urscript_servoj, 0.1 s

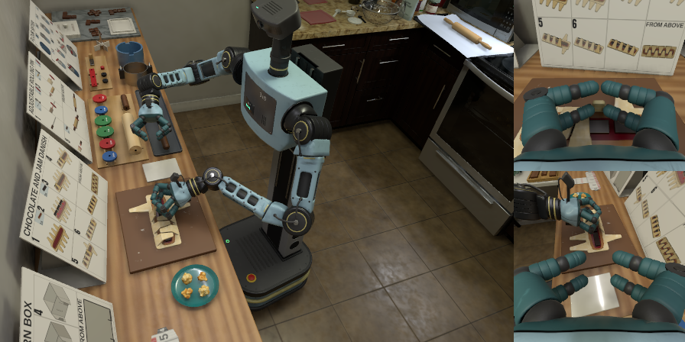R joints 14 53 -13 122 94 -61 53, 459 -128 166, 31 81 -50, 93 -36 0, 29, tips 19 -23 109, 19 23 109, -19 23 109, -19 -23 109. L joints 21 34 -54 116 -25 -55 155, 547 76 80, 94 -18 -30, -18 -98 0, 1, tips 19 9 107, 19 -8 107, -19 -14 108, -19 13 108. Torso joints 712. Base. Camera 759 940 1076, -42 -59 -69, -86 51 8
servoj([0.2467, 0.9270, -0.2314, 2.1208, 1.6397, -1.0584, 0.9270]) # right
rq_move(189) # right
set_thumb([0.019, -0.023, 0.109]) # right
set_index([0.019, 0.023, 0.109]) # right
set_middle([-0.019, 0.023, 0.109]) # right
set_ring([-0.019, -0.023, 0.109]) # right
servoj([0.3630, 0.5865, -0.9481, 2.0324, -0.4335, -0.9615, 2.7113]) # left
rq_move(252) # left
set_thumb([0.019, 0.009, 0.107]) # left
set_index([0.019, -0.008, 0.107]) # left
set_middle([-0.019, -0.014, 0.108]) # left
set_ring([-0.019, 0.013, 0.108]) # left
set_torso([0.712])
set_base([0.000, 0.000, 0.0000])

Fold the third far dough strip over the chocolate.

servoj([0.2473, 0.9272, -0.2311, 2.1201, 1.6405, -1.0590, 0.9268]) # right
set_thumb([0.019, -0.022, 0.109]) # right
set_ring([-0.019, -0.024, 0.109]) # right
servoj([0.3482, 0.5846, -0.9432, 2.0313, -0.4448, -0.9554, 2.7124]) # left
rq_move(234) # left
set_thumb([0.019, 0.015, 0.108]) # left
set_index([0.019, -0.014, 0.108]) # left
set_middle([-0.019, -0.016, 0.107]) # left
set_ring([-0.019, 0.016, 0.108]) # left
